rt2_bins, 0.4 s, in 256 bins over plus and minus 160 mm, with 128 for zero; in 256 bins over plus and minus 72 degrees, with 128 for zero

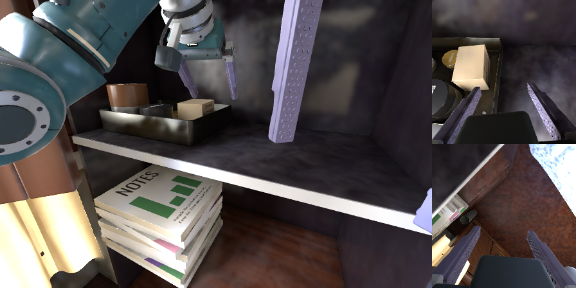R 295 19 110, -1 4 -100, -72 -69 -2, 80. L 545 217 113, 69 10 -72, 14 -99 0, 80. Camera 184 40 148, 84 40 -36, 43 -90 0

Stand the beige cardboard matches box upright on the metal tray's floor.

1 128 128 128 128 128 128 0 128 128 128 128 128 128 0
